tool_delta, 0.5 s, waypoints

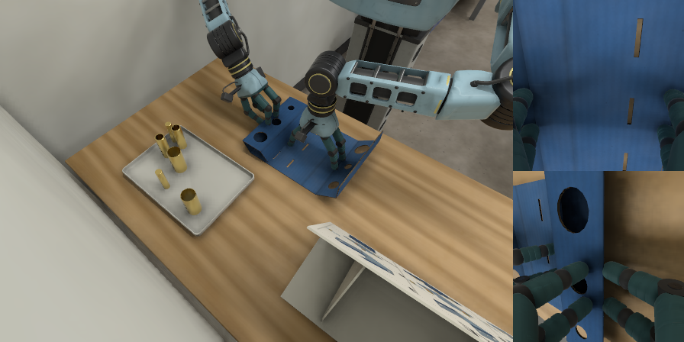R 12 559 553, 45 81 -37, -62 59 52, 11, tips 19 -16 128, 19 11 127, -19 11 127, -19 -14 127. L 133 576 455, 5 100 -5, -77 7 64, 112, tips 19 66 131, 19 -66 131, -19 -66 131, -19 66 131. Base. Camera 594, -3 83 56, 100 3 0

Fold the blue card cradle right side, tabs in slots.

R500471502486500500527t500490503i500516504m500516504r500487504 L500499507504500500500t501499500i500499500m500500500r500497501 B500500500
